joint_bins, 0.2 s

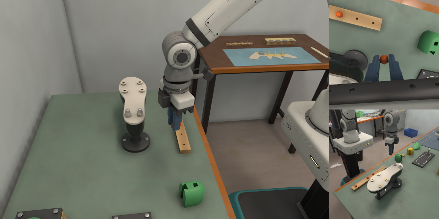R joints -3 28 105 -1 47 -17, 578 22 937, 0 -1 -100, -35 94 -1, 17. Torso joints 480. Camera 666 557 1404, -9 -79 -61, -100 9 2

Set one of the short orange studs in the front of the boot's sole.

141 130 106 130 146 36 0 128
